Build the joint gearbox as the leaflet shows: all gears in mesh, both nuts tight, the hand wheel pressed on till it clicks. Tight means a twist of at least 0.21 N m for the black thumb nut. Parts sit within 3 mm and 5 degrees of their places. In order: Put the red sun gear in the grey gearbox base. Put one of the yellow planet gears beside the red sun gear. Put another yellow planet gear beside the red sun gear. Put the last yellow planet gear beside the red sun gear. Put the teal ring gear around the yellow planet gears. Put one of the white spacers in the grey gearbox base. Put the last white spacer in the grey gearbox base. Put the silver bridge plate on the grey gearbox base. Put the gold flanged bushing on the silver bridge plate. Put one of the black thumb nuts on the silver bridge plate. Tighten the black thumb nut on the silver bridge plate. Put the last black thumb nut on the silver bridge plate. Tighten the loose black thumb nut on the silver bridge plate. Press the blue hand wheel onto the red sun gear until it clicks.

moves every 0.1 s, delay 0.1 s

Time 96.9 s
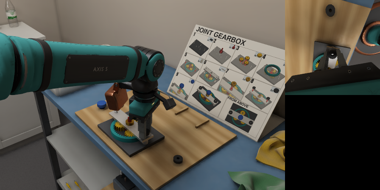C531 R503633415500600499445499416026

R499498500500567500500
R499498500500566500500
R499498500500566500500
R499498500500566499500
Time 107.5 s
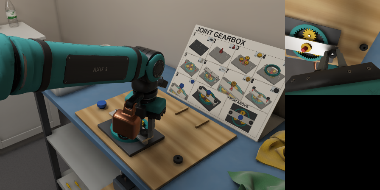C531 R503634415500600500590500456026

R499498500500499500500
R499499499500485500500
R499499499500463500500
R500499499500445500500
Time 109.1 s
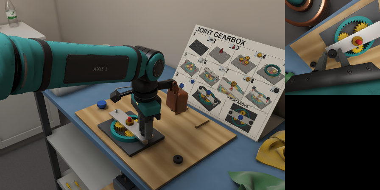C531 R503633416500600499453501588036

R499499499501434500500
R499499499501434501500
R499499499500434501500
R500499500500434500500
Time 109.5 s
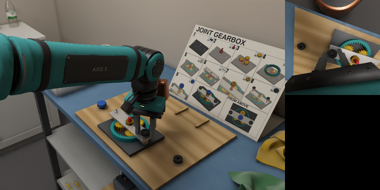C531 R503633415500600500403500525036

R500499500500434500500
R500499499500434500500
R500499499500434501500
R499499499500434501500
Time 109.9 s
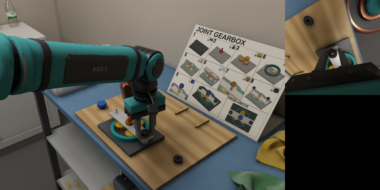C531 R503633416501600500416500446036

R499499500500434501500
R499499500500434500500
R500499500500434500500
R500499499500434500500
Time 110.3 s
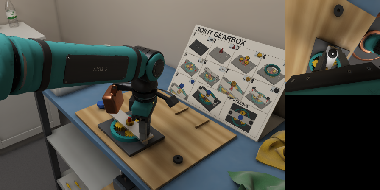C531 R503633416500600500482500402036

R500499499500434501500
R499499499500448501500
R499499500500471500500
hold
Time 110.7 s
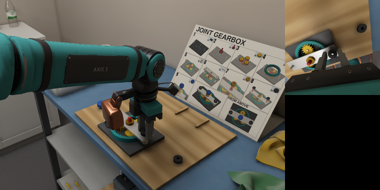C531 R503633416499600500552500415036

R500499499500498500500
R500499499
hold
R499499499500500500486
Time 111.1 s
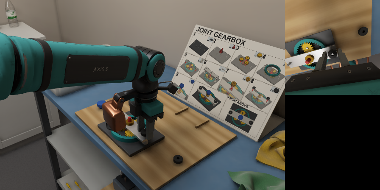C531 R503633416499600500556500417036

hold
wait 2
R499499499500501500500
R499499499500515500490
R499499499499537500500
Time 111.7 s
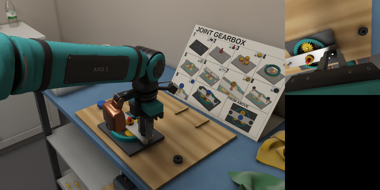C531 R503633416499600500556500417027

R499499499499555500500
R499499499499564500500
R499499499499566500500
R499499500499566500500
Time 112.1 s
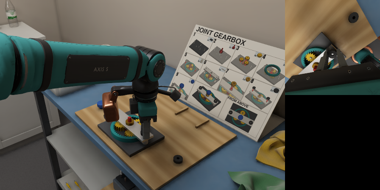C531 R503633416499600500503500400027

R499499500499566500500
R499499500499566500500
R499498500499566500500
R499498500500566500500
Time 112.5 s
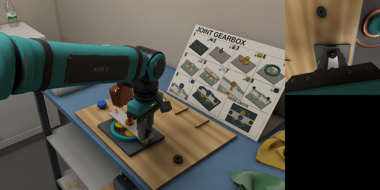C531 R503633415499600500429499430027

R499498500500566500500
R499498500500566500500
R499498500499566500500
R499498500499566500500
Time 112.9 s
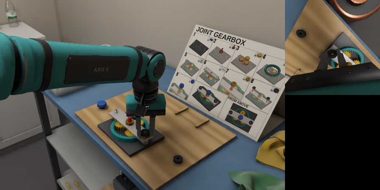C531 R503633415499600500400499505027

R500498500499566500500
R500498500500566499500
R500498500500566499500
R500498500499566499500
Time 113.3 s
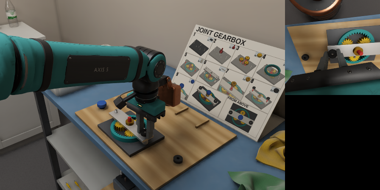C531 R502633415498600500435499576027

R500498500499566500500
R500498500499566500500
R500498500499566500500
R500498500499567500500
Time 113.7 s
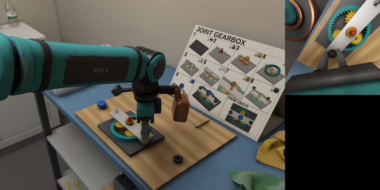C531 R502634416499600501512499599027

R500498500499567500500
R500498499498566500500
R500498499498566500500
R500498499499566500500
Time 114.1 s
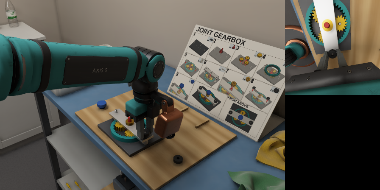C531 R503634416500600501581500558027

R500498499499566500500
R500498499500566501500
R500498499500552501500
R499498499500530500500
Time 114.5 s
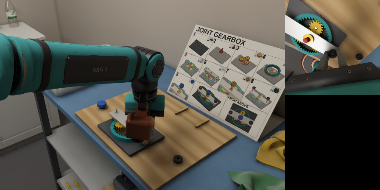C531 R503634416500600500598500480027

hold
hold
hold
R500498499500500500514
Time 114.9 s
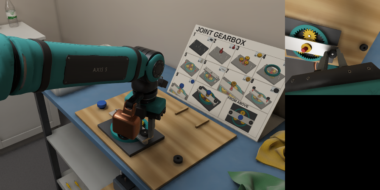C531 R503634416500600500590500455027

R500498499500500500508
hold
hold
R499499500
R499499500500486500500
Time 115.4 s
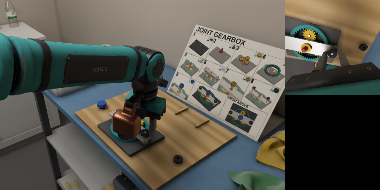C531 R503633416500600500590500455035

R499499499500463500500
R499499499500444500500
R500499499500436500500
R500499500500435500500
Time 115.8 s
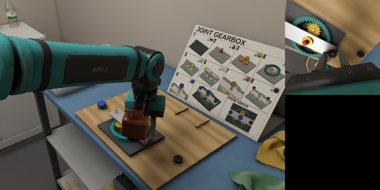C531 R503633416500600500600500490035

R500499500500434500500
R499499499500434500500
R499499499500434499500
R499499499500434499500
